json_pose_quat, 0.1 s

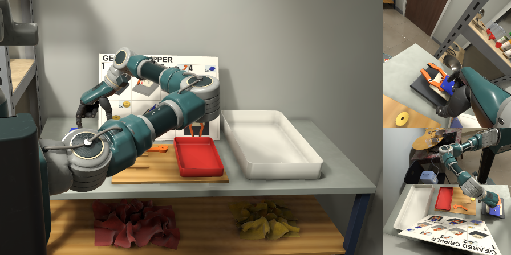R 509 -312 109, -1 0 -100, 33 94 -1, 47, tips 15 4 124, 15 89 126, 6 43 74, -10 40 66, -21 40 59. Base. Camera -683 12 656, 80 -45 -41, -46 -89 7
{"arm": {"position": [0.509, -0.312, 0.109], "rotation": [0.002, -0.169, -0.986, 0.003], "gripper": 0.047, "thumb": [0.015, 0.004, 0.124], "index": [0.015, 0.089, 0.126], "middle": [0.006, 0.043, 0.074], "ring": [-0.010, 0.040, 0.066], "little": [-0.021, 0.040, 0.059]}, "base": [0.000, 0.000, 0.000]}

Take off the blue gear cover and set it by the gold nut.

{"arm": {"position": [0.544, -0.285, 0.115], "rotation": [-0.001, -0.216, -0.976, 0.002], "thumb": [0.015, 0.005, 0.124], "index": [0.015, 0.090, 0.126]}}
